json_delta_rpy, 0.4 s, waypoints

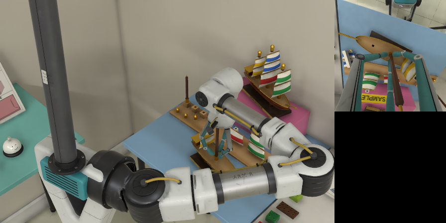R 474 -175 99, -1 6 -100, 49 87 5, 17, tips 0 -15 199, 13 7 200, -13 8 199. Base. Camera -501 -653 1230, 62 43 -66, 53 -84 -4

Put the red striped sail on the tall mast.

{"arm": {"position": {"x": 1.0, "y": 1.2, "z": 94.3}, "rotation": {"roll": 0.0, "pitch": -0.1, "yaw": 0.2}, "thumb": {"thumb_x": 0.0, "thumb_y": -1.5, "thumb_z": 0.0}, "index": {"index_x": 1.0, "index_y": 0.6, "index_z": 0.0}, "middle": {"middle_x": -1.0, "middle_y": 0.6, "middle_z": 0.0}}, "base": {"forward": 0.0, "left": -0.1, "turn_left": 0.0}}
